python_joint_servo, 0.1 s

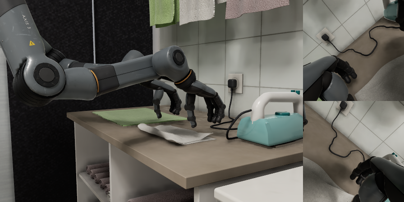R joints 10 19 -12 95 7 -58 18, 623 -268 918, 12 -1 -99, 99 0 12, 53, tips 16 12 124, 27 81 125, 6 81 125, -16 81 121. L joints 39 9 -59 74 -4 -68 70, 620 -67 917, 12 1 -99, -99 2 -12, 53, tips 16 -12 123, 27 -81 125, 6 -81 124, -16 -81 121. Torso joints 774. Camera 63 -979 1072, 47 88 -10, 88 -47 -1
right.servo_j([0.172, 0.323, -0.201, 1.661, 0.126, -1.017, 0.321])
right.gripper.move(0.053)
right.move_thumb(0.016, 0.012, 0.124)
right.move_index(0.027, 0.081, 0.125)
right.move_middle(0.006, 0.081, 0.125)
right.move_ring(-0.016, 0.081, 0.121)
left.servo_j([0.681, 0.152, -1.027, 1.298, -0.062, -1.183, 1.218])
left.gripper.move(0.053)
left.move_thumb(0.016, -0.012, 0.123)
left.move_index(0.027, -0.081, 0.125)
left.move_middle(0.006, -0.081, 0.124)
left.move_ring(-0.016, -0.081, 0.121)
torso.move(0.774)

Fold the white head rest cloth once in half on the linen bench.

right.servo_j([0.170, 0.334, -0.192, 1.720, 0.138, -1.072, 0.319])
right.gripper.move(0.052)
right.move_thumb(0.017, 0.012, 0.124)
right.move_middle(0.006, 0.082, 0.124)
left.servo_j([0.699, 0.180, -1.030, 1.372, -0.030, -1.241, 1.214])
left.gripper.move(0.052)
